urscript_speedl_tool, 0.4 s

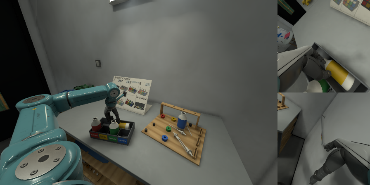R 405 140 -315, 0 100 0, 82 0 57, 96, tips 15 -12 123, 21 106 124, 4 106 125. L -148 385 488, 37 91 -16, 83 -41 -37, 17, tips 15 -25 124, 15 -69 125, 6 -44 74. Base. Head 55 21. Camera 451, 0 35 94, 100 0 0

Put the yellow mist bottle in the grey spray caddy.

speedl(in_tool([0.000, 0.000, 0.000, 0.00, 0.00, 0.00]), a=5) # right
rq_move(0) # right
set_thumb([0.000, 0.000, 0.000]) # right
set_index([0.000, 0.000, 0.000]) # right
set_middle([0.000, 0.000, 0.000]) # right
speedl(in_tool([0.014, 0.038, 0.014, -0.06, 0.04, -0.11]), a=5) # left
rq_move(209) # left
set_thumb([0.000, 0.000, 0.000]) # left
set_index([0.000, 0.000, 0.000]) # left
set_middle([0.000, 0.000, 0.000]) # left
set_base([0.000, 0.000, 0.000])
set_head([0.00, 0.00])
